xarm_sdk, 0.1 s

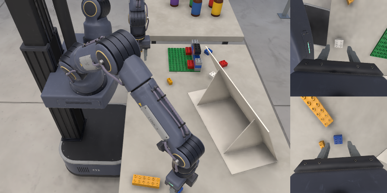R 429 -573 57, 0 0 -100, 63 77 0, 56. L 267 72 60, 0 0 -100, 99 13 0, 55. Base. Camera 328 -894 851, -2 67 -75, 100 3 0
right.set_servo_cartesian([429.3, -572.7, 57.4, 179.8, 0.0, 140.7])
right.set_gripper_position(435)
left.set_servo_cartesian([267.2, 72.2, 59.6, 179.9, 0.0, 97.3])
left.set_gripper_position(428)
base.move(0.0, 0.0, 0.0)

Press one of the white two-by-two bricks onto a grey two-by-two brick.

right.set_servo_cartesian([429.3, -572.9, 57.2, 179.8, -0.1, 140.7])
left.set_servo_cartesian([267.9, 72.5, 56.2, 179.9, 0.0, 97.3])
base.move(0.1, 0.0, 0.0)
